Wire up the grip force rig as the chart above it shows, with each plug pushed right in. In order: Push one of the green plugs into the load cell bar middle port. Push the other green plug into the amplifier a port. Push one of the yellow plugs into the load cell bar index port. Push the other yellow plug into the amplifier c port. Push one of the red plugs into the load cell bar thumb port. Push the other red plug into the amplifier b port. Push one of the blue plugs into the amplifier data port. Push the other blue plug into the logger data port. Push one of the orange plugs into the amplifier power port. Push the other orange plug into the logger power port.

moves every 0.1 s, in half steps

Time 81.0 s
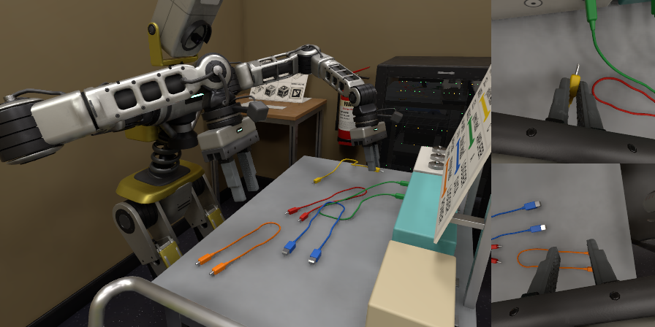C521 R498569389525596485448500414036e418532371 L591598481518596477422500437011e553525556

L539506507500468500500
L539506507500468500500
L543506505502470499500
L546506498501474497500
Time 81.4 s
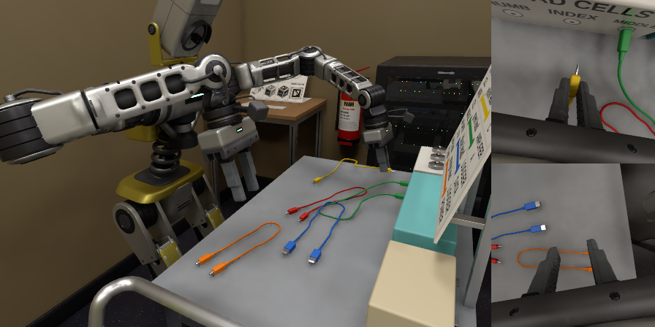C521 R498569389525596485448500414036e418532371 L601599483523596483442500419011e554526552

L542506488499482498500
L536506485
L527506486500498500500
L517504490
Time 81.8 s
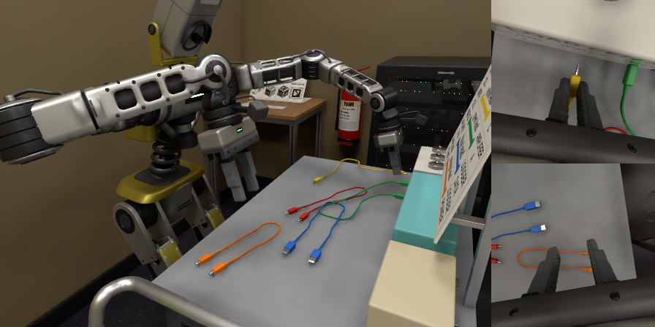C521 R498569389525596485448500414036e418532371 L609601480525596485449500414011e556529545

L509502495
hold
hold
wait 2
L502500499
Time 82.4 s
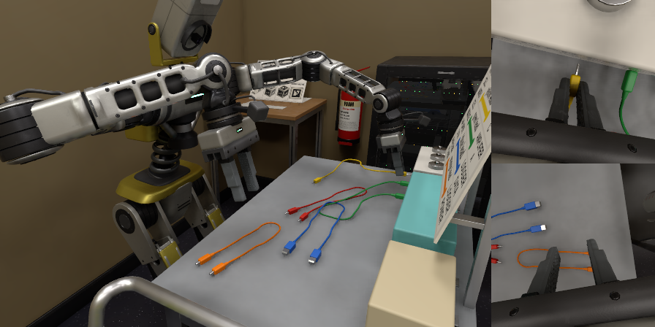C521 R498569389525596485448500414036e418532371 L610601479525596485449500414011e556529544

L503500498
L503502498
L503502498
hold
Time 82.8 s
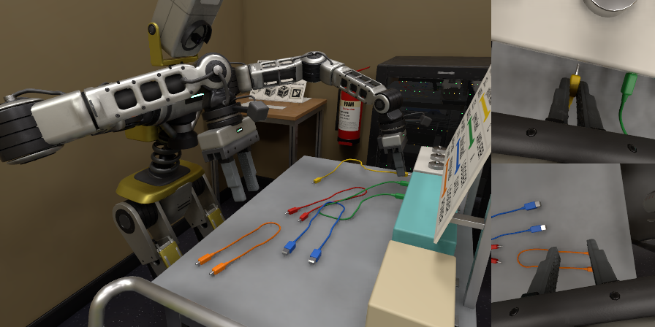C521 R498569389525596485448500414036e418532371 L611601479525596485449500414011e556530543

L502500499
hold
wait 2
L499500498
hold
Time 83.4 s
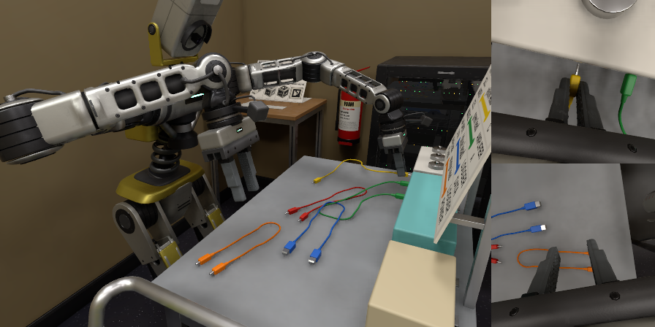C521 R498569389525596485448500414036e418532371 L611601479525596485449500414011e556530543

L501500497
hold
L502500499
L503500498
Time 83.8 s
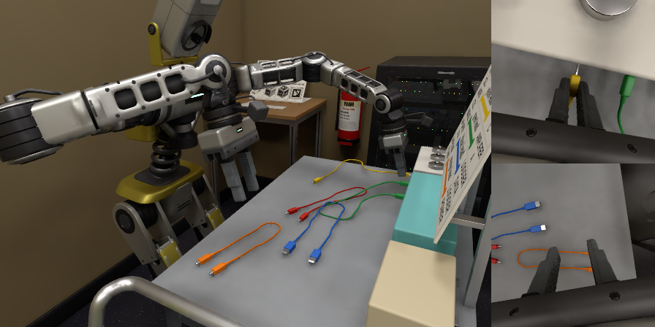C521 R498569389525596485448500414036e418532371 L612601478525596485449500414011e556530542

hold
hold
L502500499
hold
L501502497
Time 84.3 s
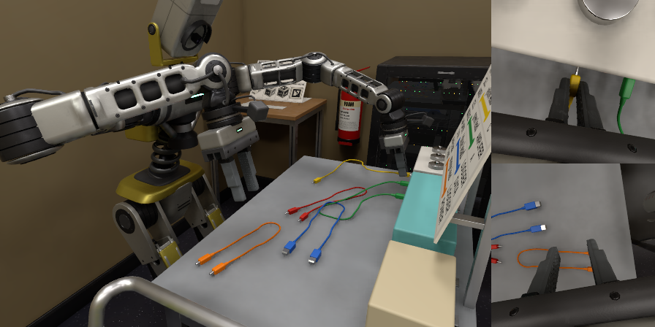C521 R498569389525596485448500414036e418532371 L612601478525596485449500414011e556530542

L502502496
L502500496
L502500496e500496493
L502502496
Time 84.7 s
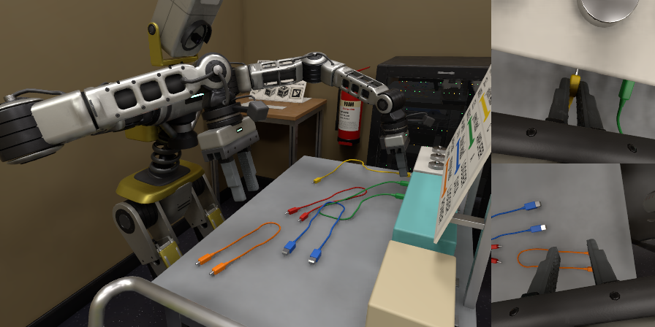C521 R498569389525596485448500414036e418532371 L613601478525596485449500414011e556530541

L504502495
hold
L504502495
hold
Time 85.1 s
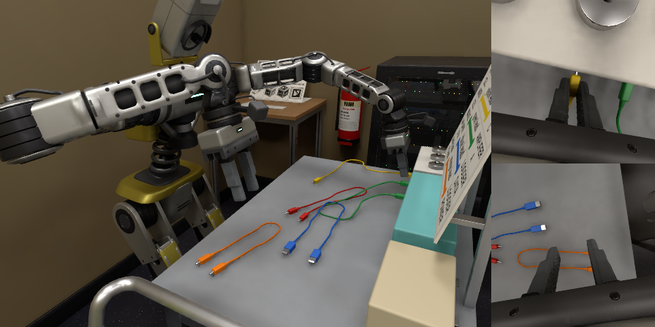C521 R498569389525596485448500414036e418532371 L613601478525596485449500414011e556530540

hold
hold
L503500498
hold
L505500497
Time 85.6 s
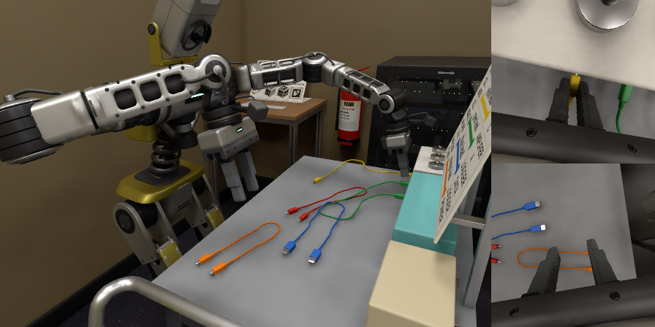C521 R498569389525596485448500414036e418532371 L613601478525596485449500414011e556530540

hold
L506500494
hold
L509500495
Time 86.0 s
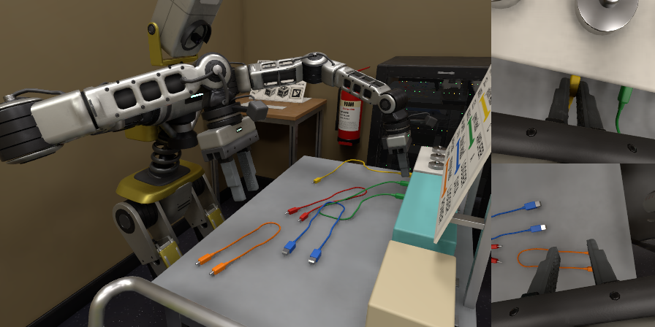C521 R498569389525596485448500414036e418532371 L614601477525596486449500414011e556530539

L510500494
L510500494
L511500491
hold
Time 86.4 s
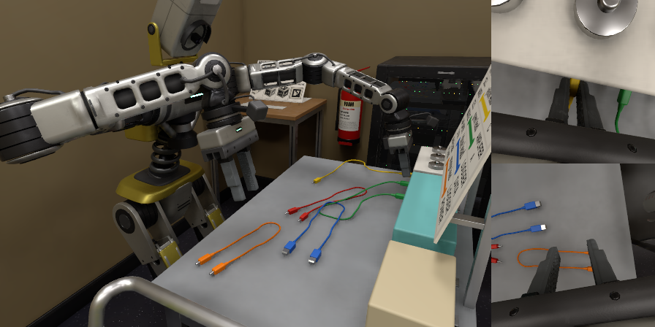C521 R498569389525596485448500414036e418532371 L614601477524596486449500414011e556531538

L511502491
hold
L509502492
hold
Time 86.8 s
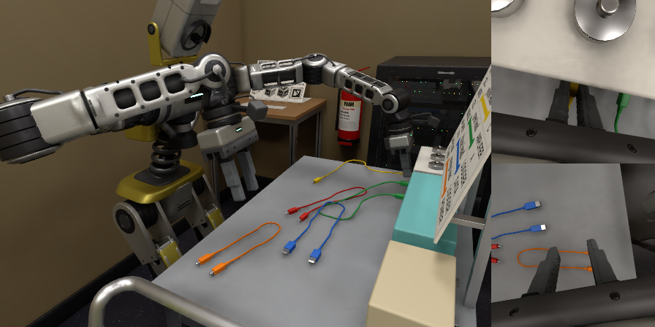C521 R498569389525596485448500414036e418532371 L615601477524596486449500414011e556531538

hold
hold
L504500495
L501500497
L499500498
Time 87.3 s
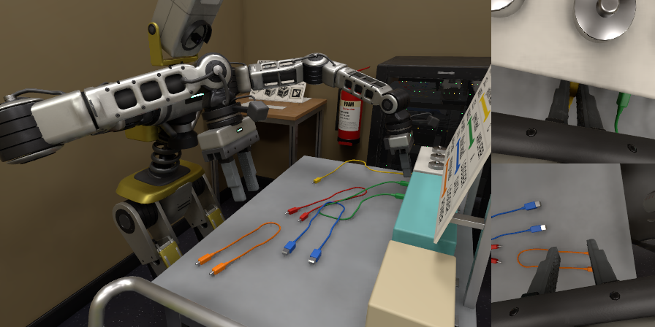C521 R498569389525596485448500414036e418532371 L615601477525596485449500414011e556531538

L497500499
L496500500
hold
L494500501
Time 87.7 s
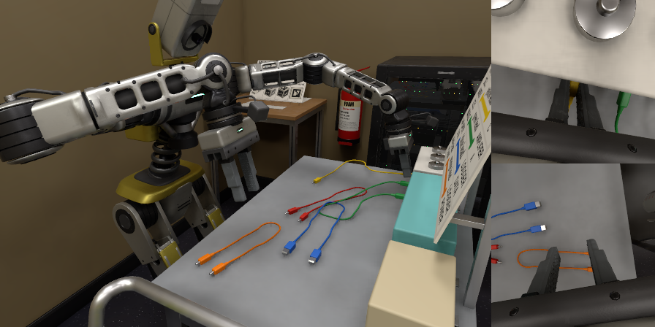C521 R498569389525596485448500414036e418532371 L615601477526595485449500414011e556531539

hold
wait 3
L496500500
L497500499501500502515
hold
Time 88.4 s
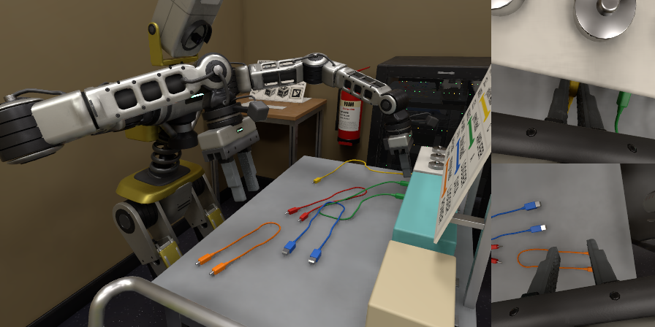C521 R498569389525596485448500414036e418532371 L614601477526596485449500414025e556531539

hold
hold
hold
hold
L497488502
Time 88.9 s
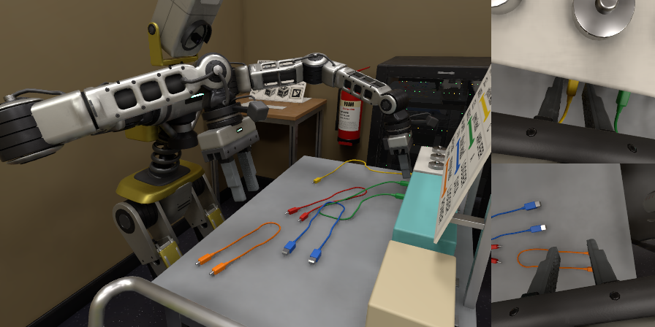C521 R498569389525596485448500414036e418532371 L614601477525596485449500414026e556531539

L493476504500500500505
L490462506500502500500
L484458508500506500500e494472520
L475464508498516501497
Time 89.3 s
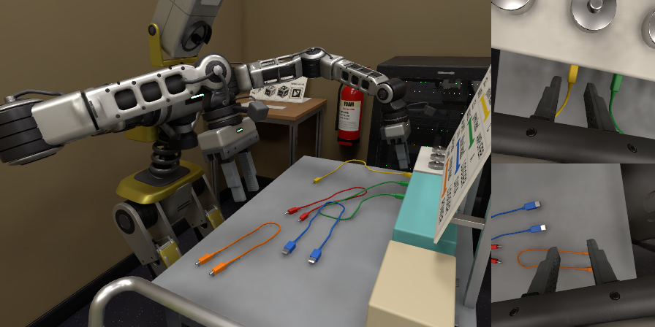C521 R498569389525596485448500414036e418532371 L611593478525596484446500416031e555526542

L463478508498526501500
L459490506497532499500
L459498506497534499500
L461502505498534501500
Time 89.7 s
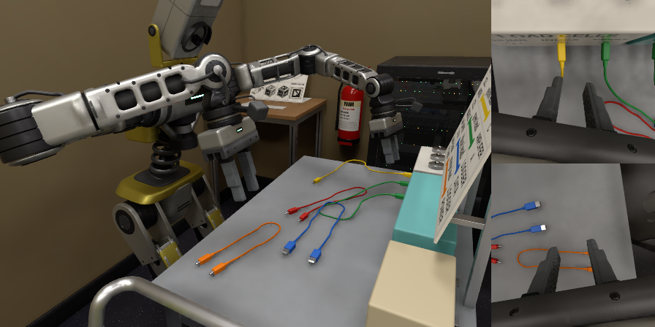C521 R498569389525596485448500414036e419532371 L602591480520595477427499431028e554525552

L461504505498534501500
L459504506498536501500e495502531
L459504506497536499500
L459504506497534499500
